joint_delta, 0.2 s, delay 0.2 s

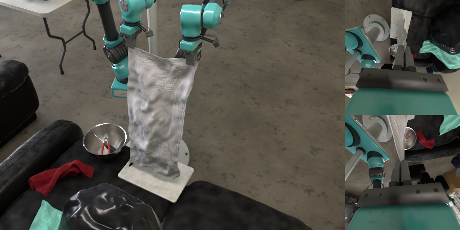R joints -48 18 88 -16 93 -19, 439 -11 1314, 0 -8 -100, 94 -35 3, 2. L joints -8 14 73 157 -92 75, 539 259 1317, 7 5 -100, 93 -36 4, 2. Camera 1647 305 2057, -72 -8 -69, -12 99 1

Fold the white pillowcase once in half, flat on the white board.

R413462550564518583498 L518398605490477482498
